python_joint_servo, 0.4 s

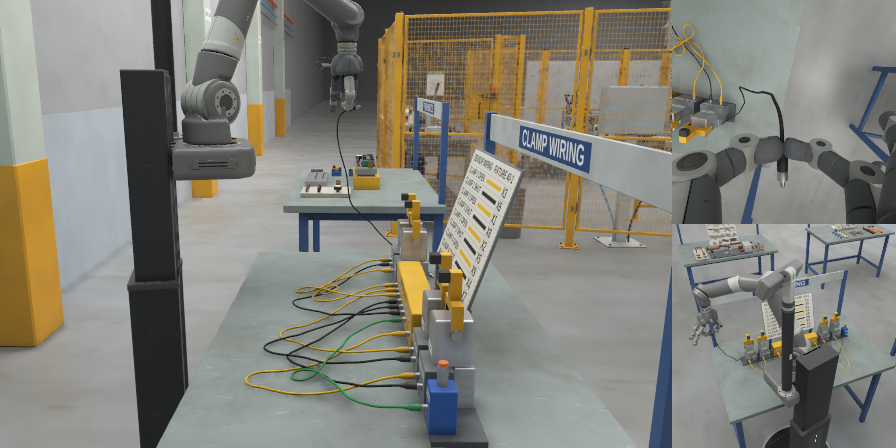R joints -36 17 0 96 -23 79 -72, 483 315 1324, 0 0 -100, 6 100 0, 0, tips 0 -13 158, 30 106 170, 0 9 160, -30 110 169. Torso joints 973. Base. Camera 60 -1640 1409, 19 96 -22, 98 -19 0
arm.servo_j([-0.635, 0.293, 0.005, 1.677, -0.393, 1.385, -1.264])
arm.gripper.move(0.000)
arm.move_thumb(0.000, -0.013, 0.158)
arm.move_index(0.030, 0.106, 0.170)
arm.move_middle(0.000, 0.009, 0.160)
arm.move_ring(-0.030, 0.110, 0.169)
torso.move(0.973)
base.move(0.000, 0.000, 0.000)

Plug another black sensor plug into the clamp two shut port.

arm.servo_j([-0.703, 0.198, 0.032, 1.810, -0.381, 1.337, -1.079])
arm.move_thumb(0.000, -0.010, 0.157)
arm.move_index(0.030, 0.107, 0.170)
arm.move_middle(0.000, 0.004, 0.158)
arm.move_ring(-0.030, 0.114, 0.166)
